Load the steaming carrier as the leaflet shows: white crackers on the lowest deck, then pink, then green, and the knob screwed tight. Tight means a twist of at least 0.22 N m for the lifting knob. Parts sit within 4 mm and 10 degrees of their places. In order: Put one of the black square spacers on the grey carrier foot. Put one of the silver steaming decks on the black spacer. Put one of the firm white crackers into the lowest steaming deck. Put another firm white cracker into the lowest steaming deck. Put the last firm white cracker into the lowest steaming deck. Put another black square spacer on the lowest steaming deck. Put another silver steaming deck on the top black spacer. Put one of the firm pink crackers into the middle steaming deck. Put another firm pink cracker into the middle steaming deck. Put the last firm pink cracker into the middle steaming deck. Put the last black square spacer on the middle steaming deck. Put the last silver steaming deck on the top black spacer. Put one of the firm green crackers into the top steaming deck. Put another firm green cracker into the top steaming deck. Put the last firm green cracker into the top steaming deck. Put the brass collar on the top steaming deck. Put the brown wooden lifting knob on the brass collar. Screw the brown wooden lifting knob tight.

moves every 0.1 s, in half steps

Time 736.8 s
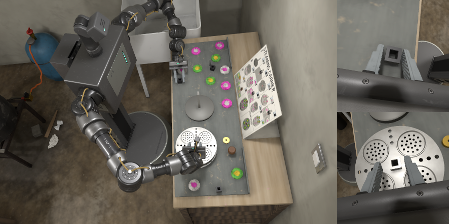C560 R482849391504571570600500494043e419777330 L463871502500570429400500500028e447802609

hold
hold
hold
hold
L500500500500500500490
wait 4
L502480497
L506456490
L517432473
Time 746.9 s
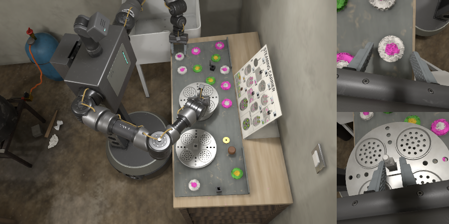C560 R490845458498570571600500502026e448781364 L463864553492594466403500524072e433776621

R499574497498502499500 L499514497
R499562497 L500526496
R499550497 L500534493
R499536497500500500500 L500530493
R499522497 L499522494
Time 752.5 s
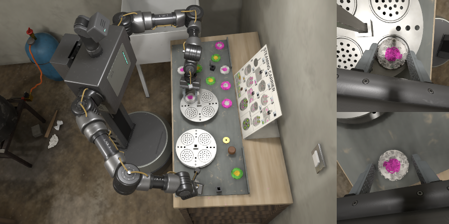C560 R478871345509593535597500476072e416777328 L478860466492593465403500524057e491788550

hold
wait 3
R499500502500500500495
hold
hold
hold
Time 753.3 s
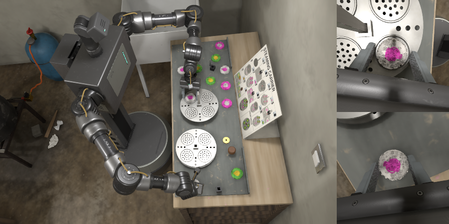C560 R478871345509593535597500476056e416777328 L478860466492593465403500524068e491788550

R503484507 L496482510500502500500
R506466520 L493468522500506500500
R515448547 L489464552500510500500
R519444575 L483478584500512500505
R526444601 L478494614500514500500
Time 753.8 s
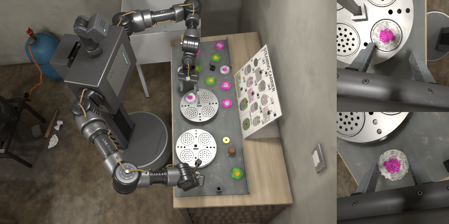C560 R481862355509593535597500475056e417772328 L476854477490593466405501530068e489784558

R530448618 L476508629500514500500
R531454628 L474516635501514503500
R530460632 L474518635501514503500
R531468635e559484549 L476518633502514501500e424490622
R533476636 L478518630500514500500e417486613
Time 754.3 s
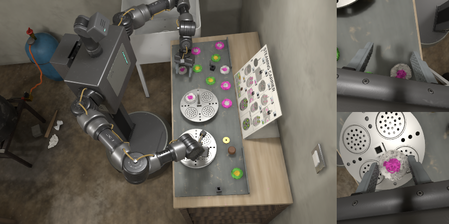C560 R488852387509593535597500476056e427768336 L469858510486593467409500541073e474784589

R533484636 L482522612500514500500
R533488639 L485528588500512500500
R536490638 L492528554502508501500
R537492637 L497526527502504501500
R537496637 L499516509
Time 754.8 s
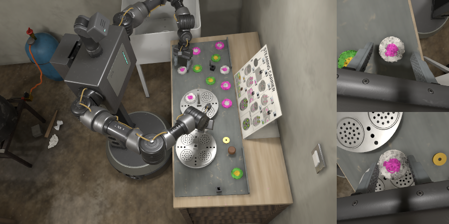C560 R497850420509593535597500476056e443768355 L467864525483593469412500548073e462783603

R536500635
R528506617
R523510592 L500500500
R513514558
R508516533
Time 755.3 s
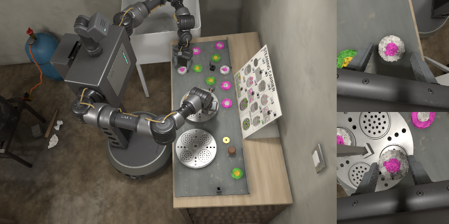C560 R502852444509593535597500476056e454771376 L467865526483593469412500548073e461784603

R503512514
hold
R500500500
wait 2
R498512499 L501512498
R498522499 L500526496
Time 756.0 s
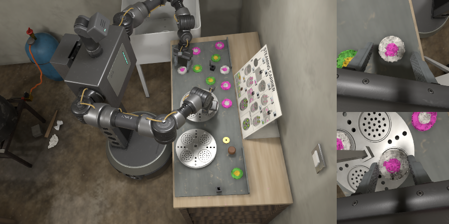C560 R502853445509593535597500476056e455772378 L467865525483593469412500548073e461784603

R498530499 L499534494500502500500
R500528500 L497532493
R498522499 L495524497
R500514500 L496514500
hold
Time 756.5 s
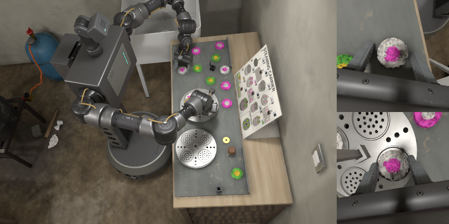C560 R502859445509593535597500476056e455776378 L466872525483593469413500549073e462788602

hold
hold
R498500499500500500514 L500500500500500500480
R498500499500500500512
hold
hold
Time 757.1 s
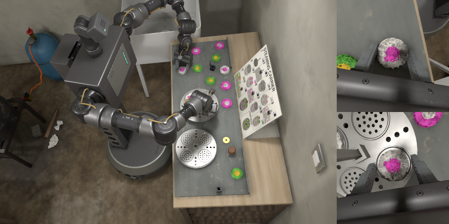C560 R502860445509593535597500476068e455776378 L466872525483593469413500549056e462788602

hold
hold
L498500499500500500495
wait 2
R502484489503506499500 L503482495500494500500
R503470473506516499500 L510464485500486500500
R504466441509528496500 L524450461500476500500
R502476409510536495500 L536450435500470500500
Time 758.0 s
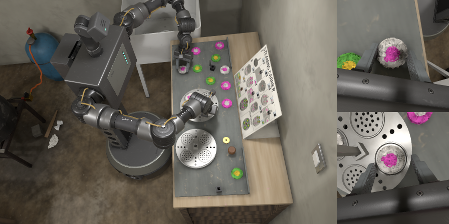C560 R503855440513592536594500466068e452775371 L468866522485593467409500541056e464786601

R504486380513542494500 L549456410500466500500
R505496364513544494475e427510383 L559462395500464500500e568490422
R504500358514544492500 L563470391500464500500e569490409
R502500357513542491500 L566472390500464500500e566490402
R501502355511544490500 L565472392499464497500
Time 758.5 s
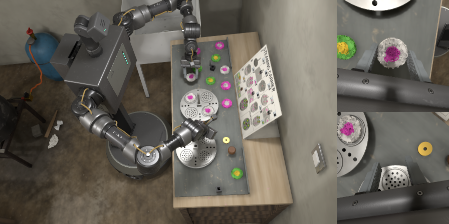C560 R504854412530587538579500438047e435778344 L481858500494593465401499516056e479784582

R502508357509544489500 L564472394499464497500
R505508357509544489500 L566472395499464497500
R506508355508542486500 L561476399500464500500
R507508353508542486500 L552484412500466500500
R507508353506544487500 L540492428500470500500
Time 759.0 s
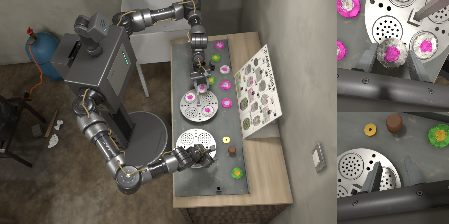C560 R506856373553580529548500412043e414783328 L498852473506593465402500483056e490782558

R506508358504544486500e437512468 L525504452499480497500
R503510363504542486500e443512474 L516512475499488497500
R501514378504540486500 L508512491500494500500
R501518404503534488500
R503522436501526491500
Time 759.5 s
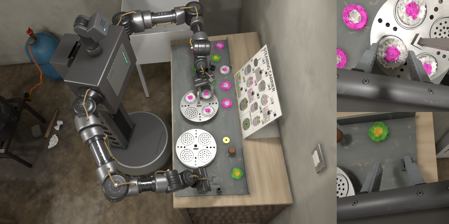C560 R507859342568573512516501401043e402787322 L502853466510593466404500472056e491782550

R502520463499516494500
R501514487499508497500
hold
R500500500
hold
hold
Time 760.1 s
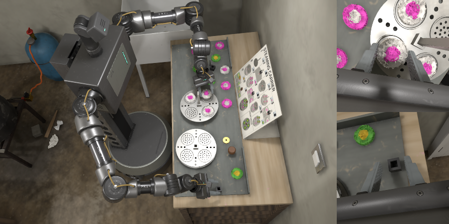C560 R507862337570571506509500400043e401790322 L502853466510593466404500473056e491782550

L500512500
L500522500
L500530500
L501526498
L500520500
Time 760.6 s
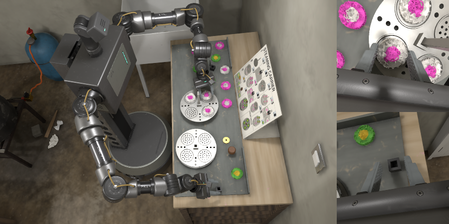C560 R507862337570571506509500400043e401790322 L502858466509594466404500473056e491786550

L500512500498500499514
L500504500498500499512
L500502500
hold
hold
hold
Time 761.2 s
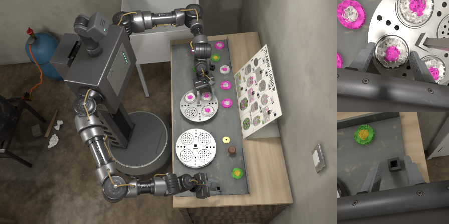C560 R507862337570571506509500400043e401790322 L502860466510593465404500473068e491787550

L505482508500490500500
L513466517500478500500
L529466544500462500500
L544480570500452500504
L559498598502444501500
